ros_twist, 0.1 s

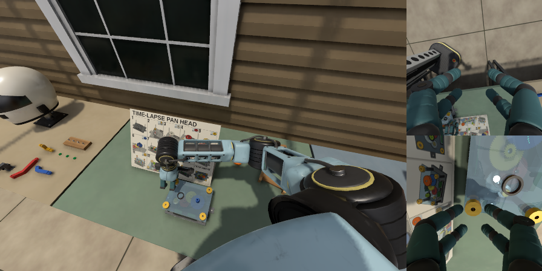R 425 -56 85, 7 9 -99, -81 59 0, 31, tips 18 -24 131, 19 23 131, -19 19 131, -19 -19 130. L 236 473 371, 0 0 -100, 82 57 0, 40, tips 19 28 131, 19 -28 131, -19 -28 131, -19 27 131. Base. Head -30 48. Camera 121 -38 676, 58 -34 -74, -50 -87 0

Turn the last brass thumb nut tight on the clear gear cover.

right_twist: {linear: {x: -0.035, y: 0.006, z: 0.004}, angular: {x: 0.01, y: 0.01, z: 1.99}}
right_gripper: {position: 0.028}
right_thumb: {thumb_x: 0.001, thumb_y: 0.022, thumb_z: 0.000}
right_index: {index_x: 0.000, index_y: -0.017, index_z: 0.000}
right_middle: {middle_x: 0.000, middle_y: -0.029, middle_z: 0.000}
right_ring: {ring_x: 0.000, ring_y: 0.021, ring_z: 0.001}
left_twist: {linear: {x: 0.000, y: 0.000, z: 0.000}, angular: {x: 0.00, y: 0.00, z: 0.00}}
left_gripper: {position: 0.040}
left_thumb: {thumb_x: 0.000, thumb_y: 0.000, thumb_z: 0.000}
left_index: {index_x: 0.000, index_y: 0.000, index_z: 0.000}
left_middle: {middle_x: 0.000, middle_y: 0.000, middle_z: 0.000}
left_ring: {ring_x: 0.000, ring_y: 0.000, ring_z: 0.000}
cmd_vel: {linear: {x: 0.000, y: 0.000}, angular: {z: 0.00}}
head: {pan: 0.00, tilt: 0.00}
